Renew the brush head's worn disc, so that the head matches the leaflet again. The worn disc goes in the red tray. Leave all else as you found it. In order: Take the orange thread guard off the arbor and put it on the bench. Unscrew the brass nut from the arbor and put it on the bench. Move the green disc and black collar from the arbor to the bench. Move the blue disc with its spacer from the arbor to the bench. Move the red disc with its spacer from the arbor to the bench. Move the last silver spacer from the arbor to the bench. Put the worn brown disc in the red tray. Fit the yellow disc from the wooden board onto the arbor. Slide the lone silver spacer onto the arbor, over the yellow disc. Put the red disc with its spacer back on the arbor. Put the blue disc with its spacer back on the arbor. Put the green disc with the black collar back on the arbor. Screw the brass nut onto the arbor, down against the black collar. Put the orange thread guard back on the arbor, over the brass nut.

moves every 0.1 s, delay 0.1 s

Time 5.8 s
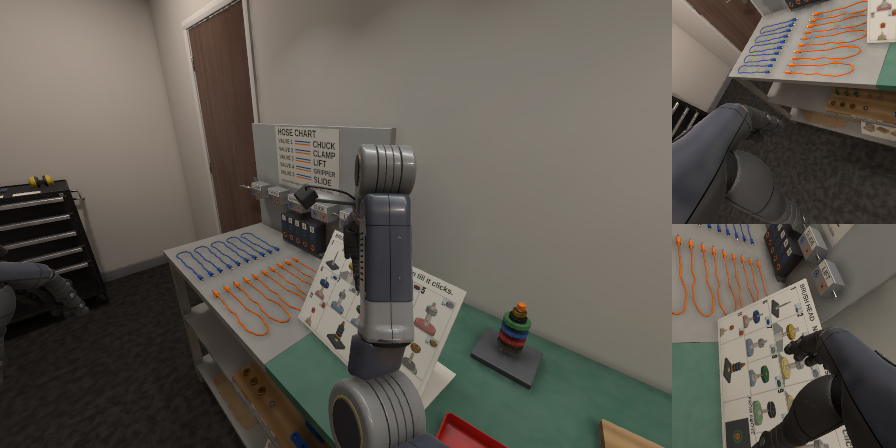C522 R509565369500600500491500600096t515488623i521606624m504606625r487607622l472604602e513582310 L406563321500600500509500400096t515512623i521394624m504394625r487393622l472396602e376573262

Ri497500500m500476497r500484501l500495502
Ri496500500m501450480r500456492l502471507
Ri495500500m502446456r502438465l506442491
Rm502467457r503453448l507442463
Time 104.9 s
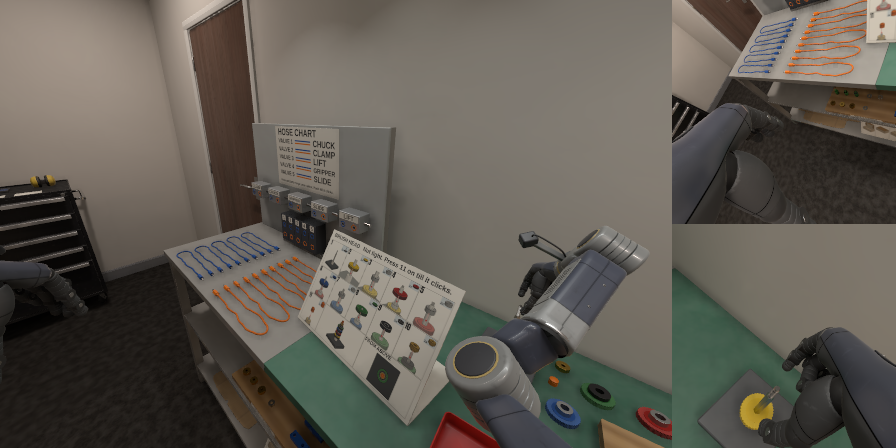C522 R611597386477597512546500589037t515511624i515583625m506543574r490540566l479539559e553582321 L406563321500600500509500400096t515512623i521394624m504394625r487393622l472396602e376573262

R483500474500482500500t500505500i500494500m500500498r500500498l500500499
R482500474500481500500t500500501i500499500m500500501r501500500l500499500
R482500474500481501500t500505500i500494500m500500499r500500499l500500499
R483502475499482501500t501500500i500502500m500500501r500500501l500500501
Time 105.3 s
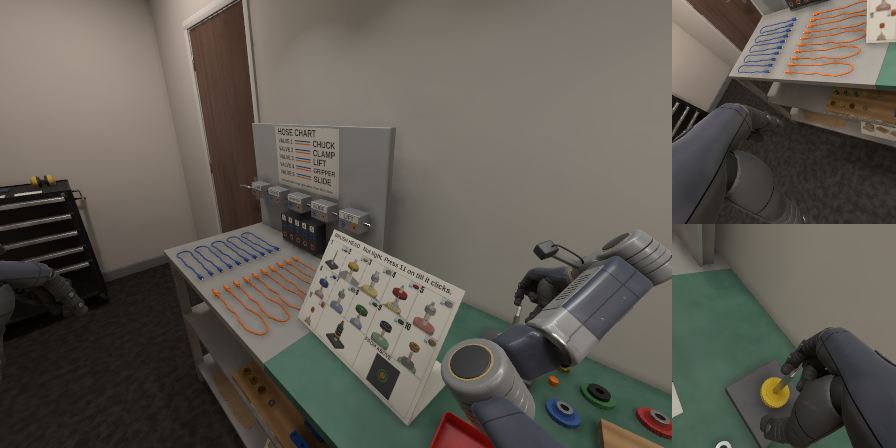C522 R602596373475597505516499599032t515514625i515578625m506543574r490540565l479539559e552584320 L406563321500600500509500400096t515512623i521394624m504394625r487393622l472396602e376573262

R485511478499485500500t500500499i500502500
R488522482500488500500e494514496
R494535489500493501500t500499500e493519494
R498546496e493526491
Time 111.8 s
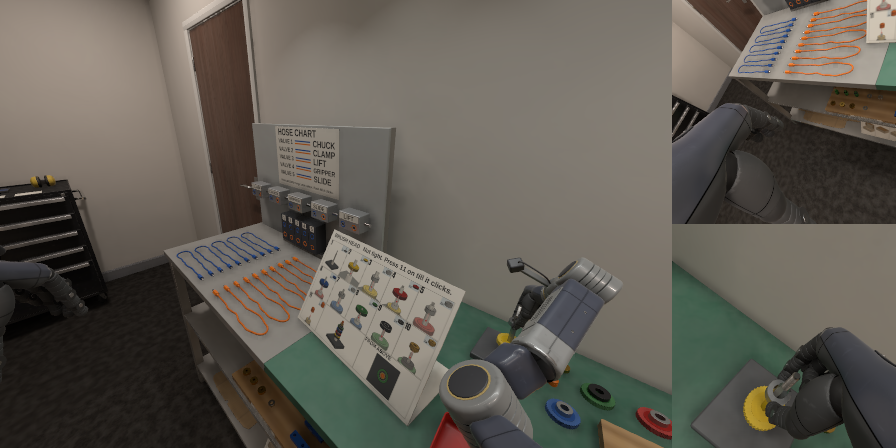C522 R612619389478597514554500584012t515528624i515566625m507545565r490543557l479541552e551593318 L406563321500600500509500400096t515512623i521394624m504394625r487393622l472396602e376573262

R500527499
R500519498t501504499i501495499
R500509499t500501500i500498500
Rt500499500i500501500
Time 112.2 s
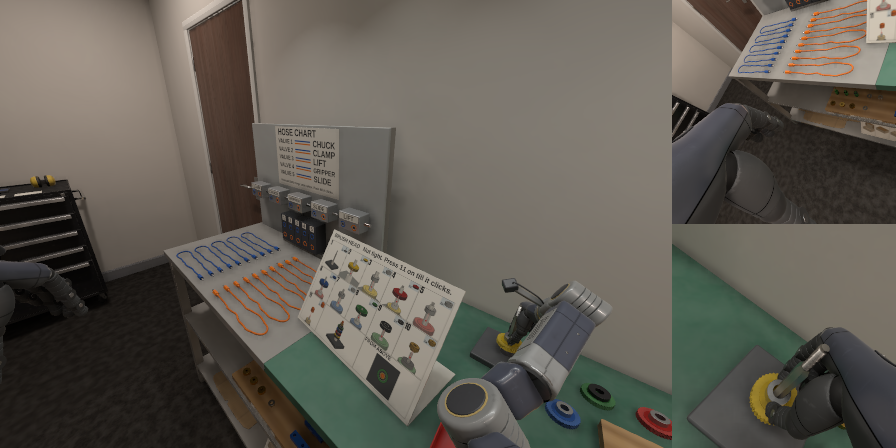C522 R612628389478597514554500584013t515528624i515566625m507545565r490543557l479541552e551598316 L406563321500600500509500400096t515512623i521394624m504394625r487393622l472396602e376573262

Rt500498500i500502500
Rt500497500i500503500
Rt500496500i500504500
Rt500496500i500504500m500499504r500500502l500499503
Rm500500506r500497504
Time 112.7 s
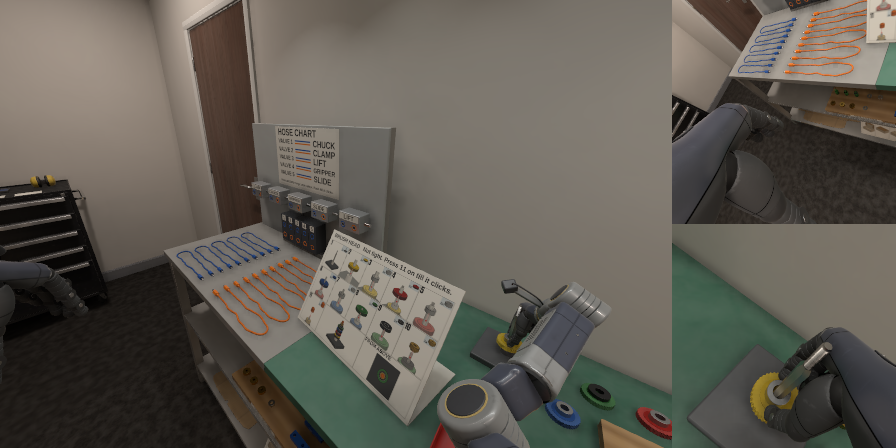C522 R612628389478597514554500584020t515523624i515571626m507544566r490543558l479541553e551598316 L406563321500600500509500400096t515512623i521394624m504394625r487393622l472396602e376573262

Rm500500506r500499503
Rm499500505r500500502l500500502
Rr500500502
Rl500500502
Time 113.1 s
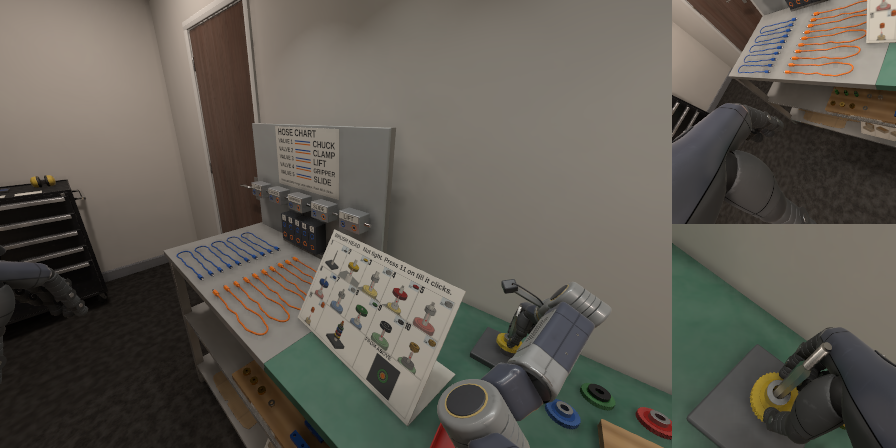C522 R612628389478597514554500584021t515522624i515572626m506544573r490541562l478540556e551598316 L406563321500600500509500400096t515512623i521394624m504394625r487393622l472396602e376573262

Rm500500501r500500502
Rr500500502l500500502
Rr500500502
R501499498t500496500i499503500r500500502
R505492495t500488500i499512500l501500501
R512487490t500483500i500516500r500499501
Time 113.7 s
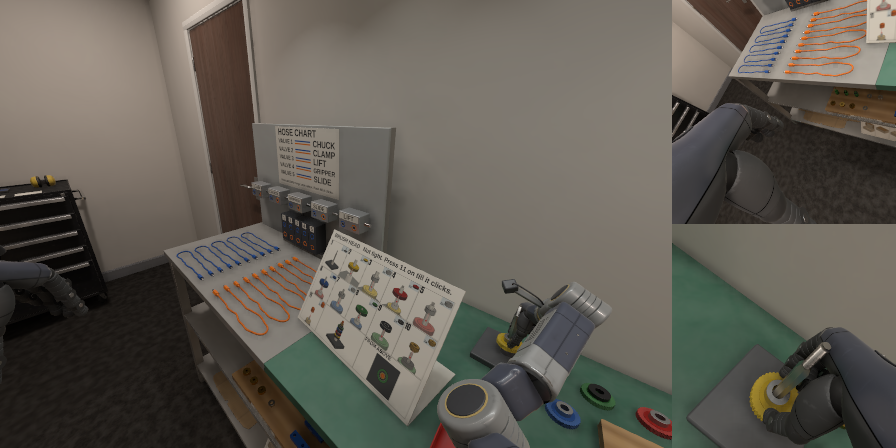C522 R613626389478597514554500584028t515517625i515577626m506544574r490541565l478540559e551597316 L406563321500600500509500400096t515512623i521394624m504394625r487393622l472396602e376573262

R523492481r500499501e512494502
R534500472l500499501e518497500
R541504468
R543505467
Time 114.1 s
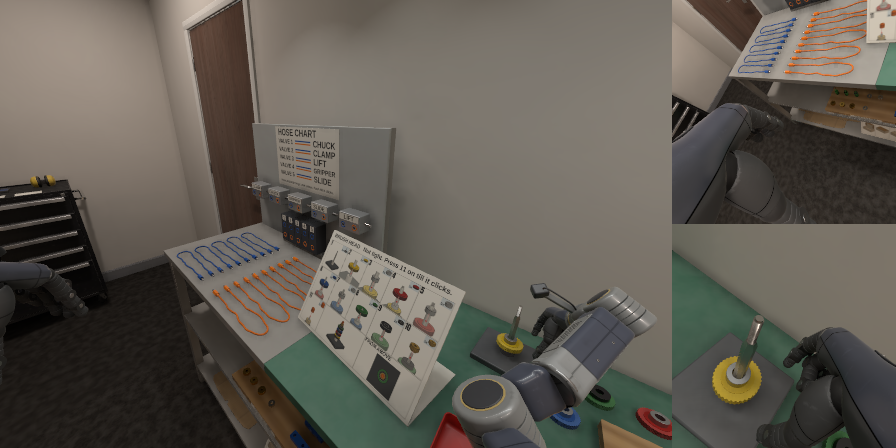C522 R627625378479597514554500584047t515504624i515589626m506544574r490540566l478539560e559596316 L406563321500600500509500400096t515512623i521394624m504394625r487393622l472396602e376574262

R542506466
R542506466
R542506466
R542505466
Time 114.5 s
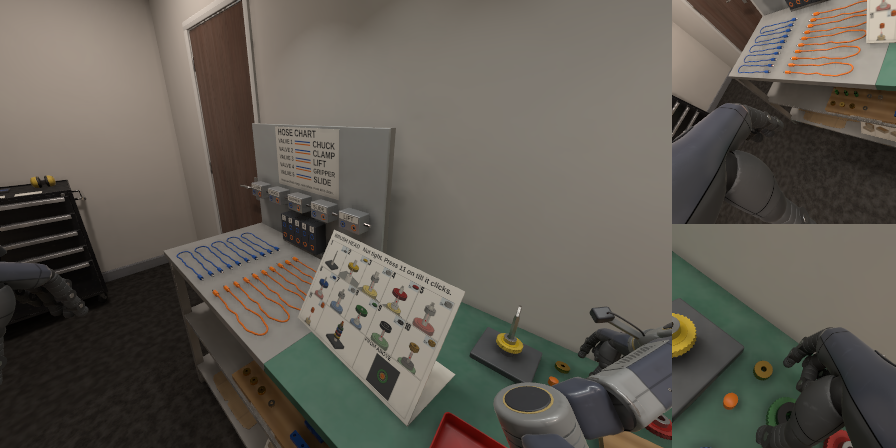C522 R643628365478597514554500584048t515504624i515589626m506544574r490540566l478539560e570597314 L406563321500600500509500400096t515512623i521394624m504394625r487393622l472396602e376574262

R541505467e534493490
R540505468
R533504473
R524502480501501500500
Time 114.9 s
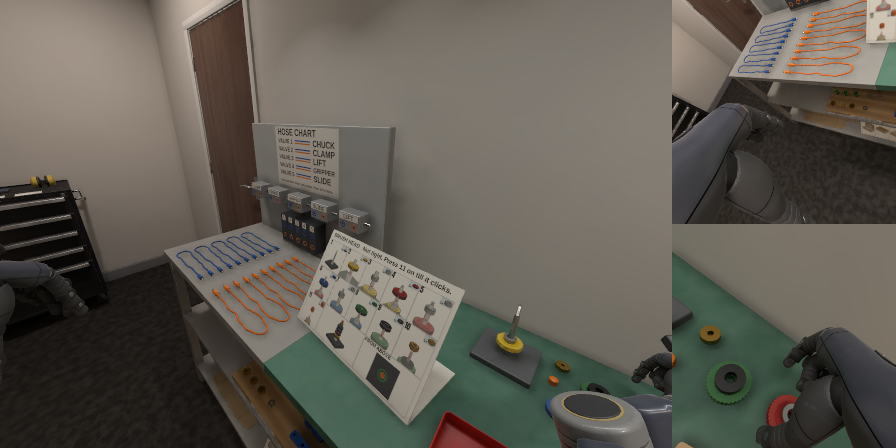C522 R663630350478597514554500584048t515504624i515589626m506544574r490540566l478539560e588593307 L406563321500600500509500400096t515512623i521394624m504394625r487393622l472396602e376573262

R512500490
hold
R499499499
hold
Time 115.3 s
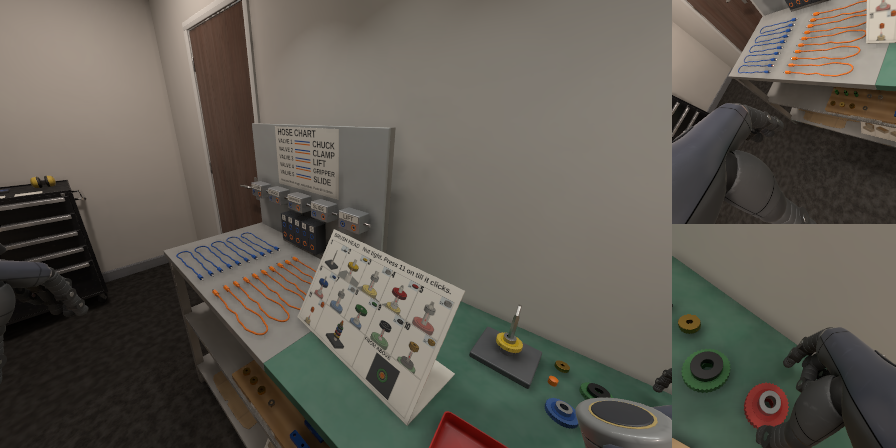C522 R666631348478596515554500584048t515504624i515589626m506544574r490540566l478539560e591593306 L406563321500600500509500400096t515512623i521394624m504394625r487393622l472396602e376573262

hold
hold
R499513498
R499525498
R500526499500500500500
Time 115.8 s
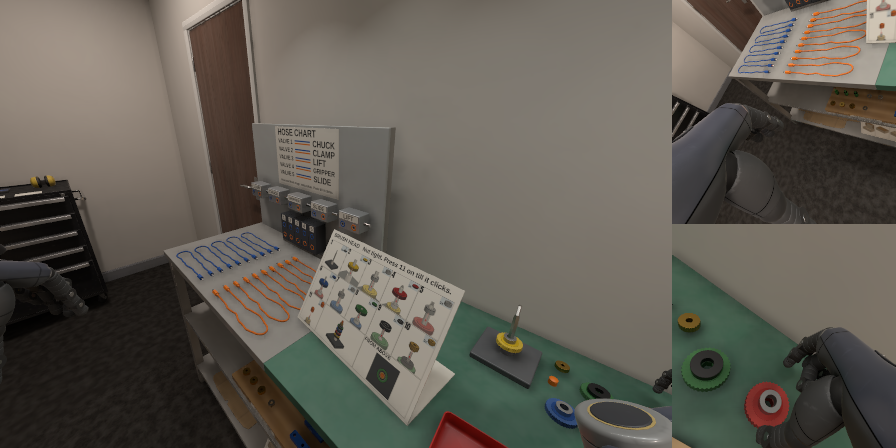C522 R666635347478597514554500584048t515504624i515589626m506544574r490540566l478539560e591596305 L406563321500600500509500400096t515512623i521394624m504394625r487393622l472396602e376573262

R500520499
R499510499
R499502499
hold
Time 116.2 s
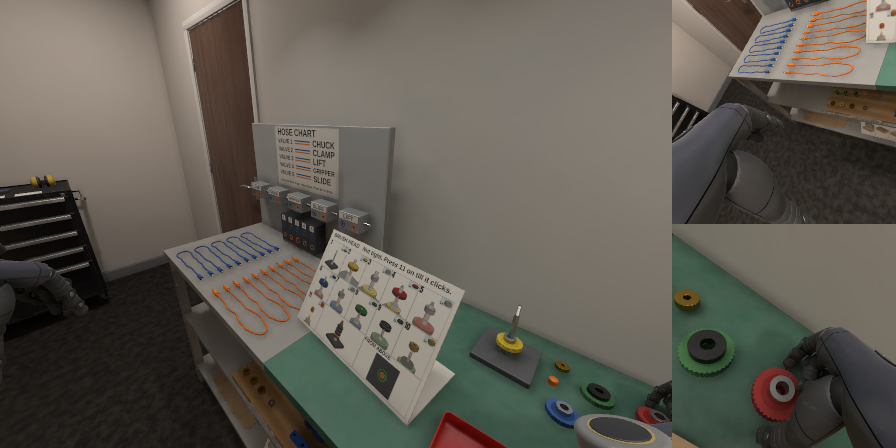C522 R666642347478597514554500584048t515504624i515589626m506544574r490540566l478539560e590598304 L406563321500600500509500400096t515512623i521394624m504394625r487393622l472396602e376573262

Rt500504500i500497500
Rt500512500i500489500
hold
Rt500511500i500490500
Rt500503500i500497500
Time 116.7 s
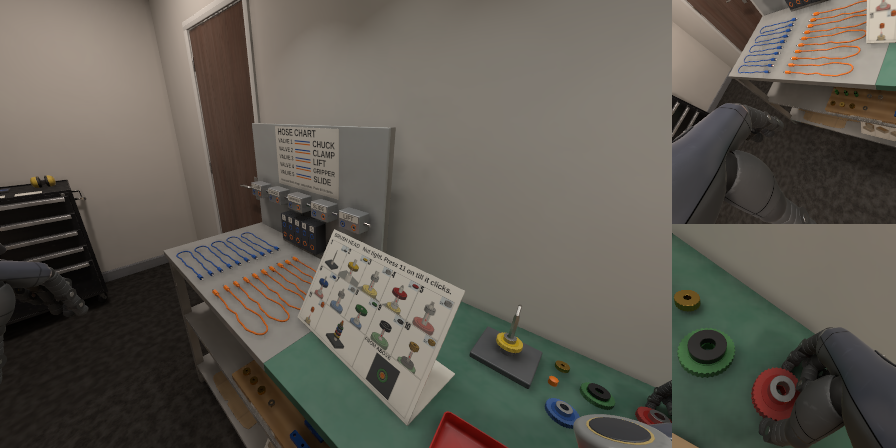C522 R666642347478597514554500584034t515513625i515581626m506544574r490540566l478539560e590598304 L406563321500600500509500400096t515512623i521394624m504394625r487393622l472396602e376573262

Rt501511499i501488499m500500497r500500497l501501498
Rt502520497i502480496
Rt502521497i502478496m500500497r500500497l501501497
Rt501524495i502475495m500500497r500500497
Rt501525495i502476495m500500497r500500497l500500498
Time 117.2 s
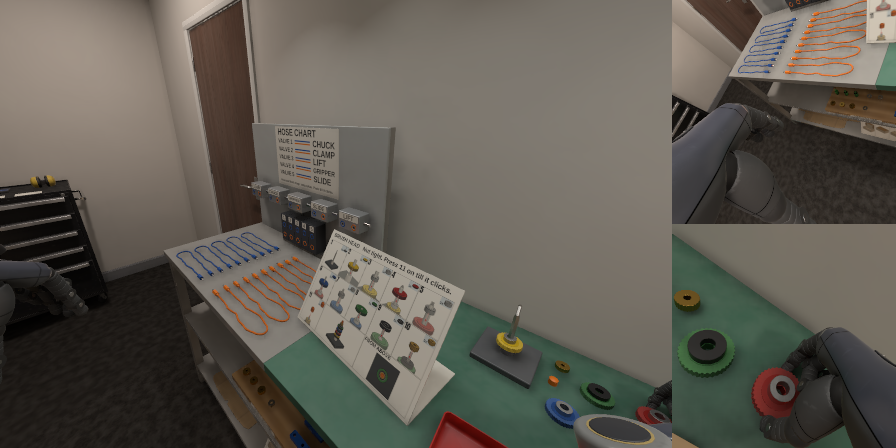C522 R666642347478597514554500584033t515514625i515579625m506544571r490540563l479540557e590598304 L406563321500600500509500400096t515512623i521394624m504394625r487393622l472396602e376573262

Rm500500497r500500497l500500498
Rm500500497r500500497l500500498
hold
R500498499m500500497r500501497l500501498
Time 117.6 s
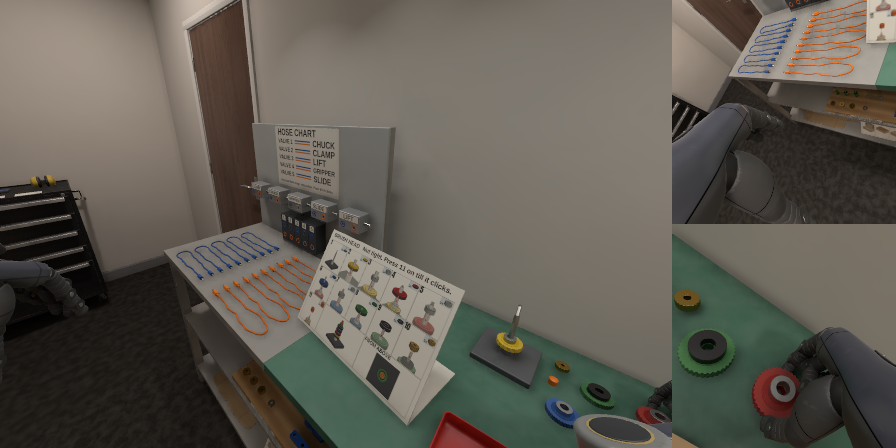C522 R666642347478597514554500584032t515514624i515579625m506544567r490540559l479540554e590598304 L406563321500600500509500400096t515512623i521394624m504394625r487393622l472396602e376573262

R499488500
R497475501m500501497l500501498
R491463505e494484511
R486456509r500501499l500501498
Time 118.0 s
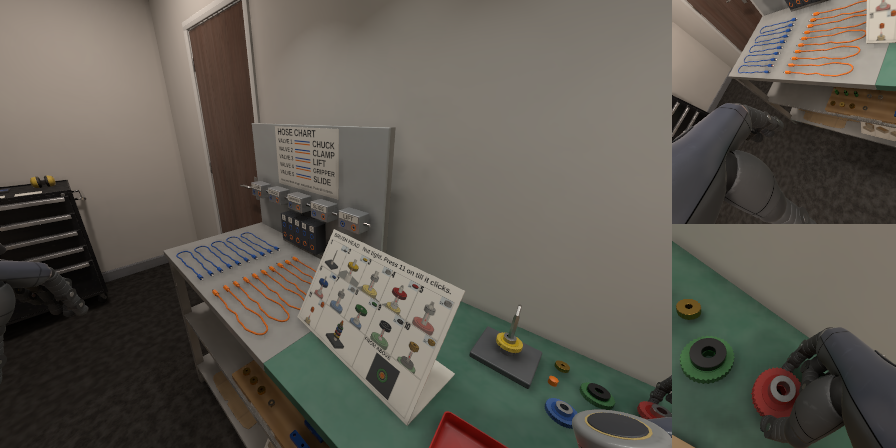C522 R665637348478597514554500584033t515514624i515579625m506544564r490541557l478541552e590596305 L406563321500600500509500400096t515512623i521394624m504394625r487393622l472396602e376573262

R479456515500499500500
R474461519
R470466523r499502499
R467471524
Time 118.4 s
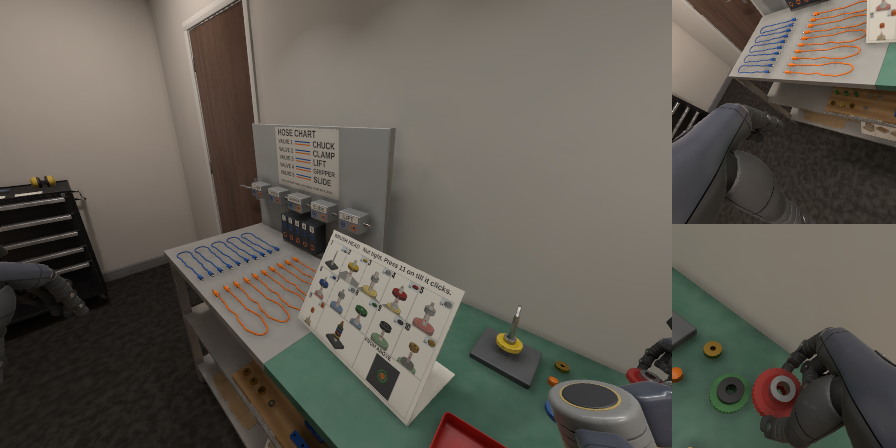C522 R657619354478597514554500584033t515514624i515579625m506545563r490542556l478542551e584590311 L406563321500600500509500400096t515512623i521394624m504394625r487393622l472396602e376574262

R465474526500499500500
R463478527e474492512
R463479528500499501500e474489511
R463480528
